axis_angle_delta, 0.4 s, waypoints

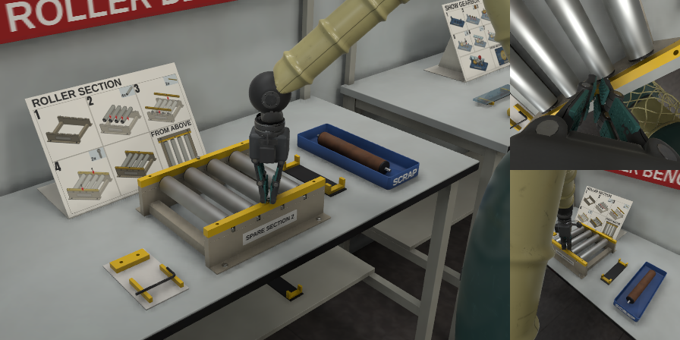R 637 41 116, 0 0 -100, -86 -51 0, 8. Camera -58 959 783, 55 -69 -47, -78 -62 -1

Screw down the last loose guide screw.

position: -0.8 -0.1 0.2; rotation: -0.01 -0.01 -1.00 40.8; gripper: 0.0
